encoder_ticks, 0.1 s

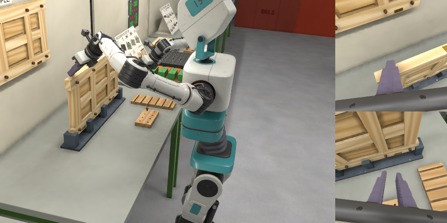R joints 100 68 -88 134 67 -82 -88, 470 -255 220, 60 -1 -80, -33 -91 -24, 24. L joints 124 37 -106 91 88 -59 -137, 644 144 367, 69 -19 -70, -27 -96 0, 0. Torso joints 396. Base. Camera -90 1496 939, 18 -88 -45, -97 -23 6
3191,2818,1046,3578,2810,1117,1052,24,3463,2474,840,3085,3047,1379,484,0,396,0,0,2048

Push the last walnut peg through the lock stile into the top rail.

3160,2804,1040,3529,2902,1093,1084,28,3459,2472,837,3083,3048,1377,484,0,395,0,0,2048
